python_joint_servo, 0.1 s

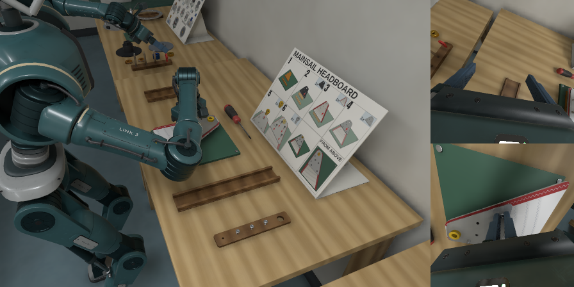R joints 62 27 -71 104 -112 101 136, 418 -76 892, -1 0 -100, -91 -41 1, 10. L joints 62 89 -63 134 -129 65 62, 446 365 1030, 70 11 -71, 15 -99 0, 110. Torso joints 405. Base. Camera 168 -885 1541, 30 71 -63, 92 -39 0
right.servo_j([1.085, 0.465, -1.242, 1.809, -1.959, 1.755, 2.380])
right.gripper.move(0.010)
left.servo_j([1.090, 1.561, -1.097, 2.338, -2.250, 1.133, 1.085])
left.gripper.move(0.110)
torso.move(0.405)
base.move(0.000, 0.000, 0.000)

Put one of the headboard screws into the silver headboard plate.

right.servo_j([1.059, 0.458, -1.213, 1.809, -1.979, 1.780, 2.710])
right.gripper.move(0.024)
left.servo_j([1.091, 1.561, -1.096, 2.338, -2.249, 1.133, 1.084])
